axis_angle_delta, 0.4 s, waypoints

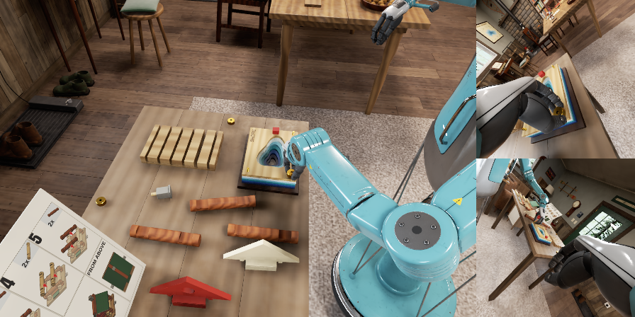R 340 -413 203, 16 30 -94, 47 81 34, 12, tips 16 33 125, 21 60 126, 4 60 125. L 456 182 71, 0 1 -100, -54 84 1, 14, tips 15 -32 124, 24 -60 125, 6 -62 125. Base. Camera 354 795 748, 27 -64 -72, -92 -40 1

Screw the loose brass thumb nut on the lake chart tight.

right position: 0.0 0.0 0.0; gripper: 1.1; thumb: 0.0 0.0 0.0; index: 0.0 0.0 0.0; middle: 0.0 0.0 0.0
left position: 0.1 0.1 0.0; rotation: -0.01 0.01 -1.00 45.1; gripper: 0.0; thumb: 0.1 -2.0 -0.7; index: -0.2 1.2 -0.5; middle: 0.0 1.1 -0.4
base: 0.0 0.0 0.0
